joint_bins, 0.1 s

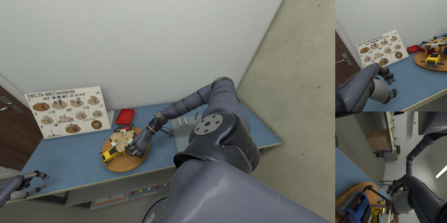R joints 43 77 -82 118 147 -27 -152, 388 -181 114, 59 44 -68, -45 87 18, 13, tips 15 33 124, 24 61 125, 6 61 125, -10 41 66, -21 39 60. L joints 43 39 -50 73 105 -45 -40, 611 144 101, -1 -47 -88, -68 65 -34, 16, tips 15 -31 124, 24 -62 125, 6 -63 126, -10 -40 66, -21 -39 59. Torso joints 803. Base. Head -55 46. Camera 96 -66 666, 40 -58 -72, -82 -57 0

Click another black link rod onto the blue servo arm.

126 129 128 129 129 129 126 33 128 128 128 128 128 128 128 128 128 128 128 128 128 128 128 128 128 128 128 128 128 128 44 128 128 128 128 128 128 128 128 128 128 128 128 128 128 128 128 128 128 128 128 128
